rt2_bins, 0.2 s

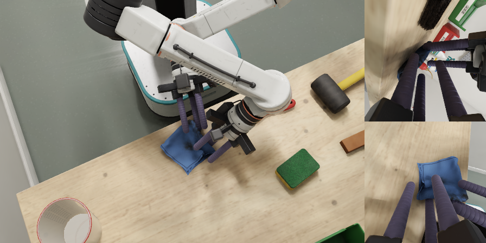R 697 -199 938, 3 -67 -74, -47 -66 58, 40. L 632 -196 945, 93 -22 -29, 36 64 68, 40. Camera 980 -335 1958, -35 10 -93, 42 91 -5

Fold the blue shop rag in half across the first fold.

0 128 136 131 128 128 128 168 124 136 130 128 128 128 167
